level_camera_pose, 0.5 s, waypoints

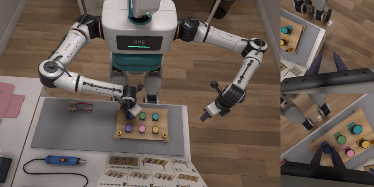R -14 933 321, 1 100 -1, 70 -1 -72, 36. L 380 859 295, 0 100 0, 86 0 51, 49. Base. Camera 989, 4 90 43, 100 -5 0
R497733330501600499570499428036 L595715324500600500586500551049 B500500500

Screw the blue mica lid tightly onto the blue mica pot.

R496734330500600500461500408026
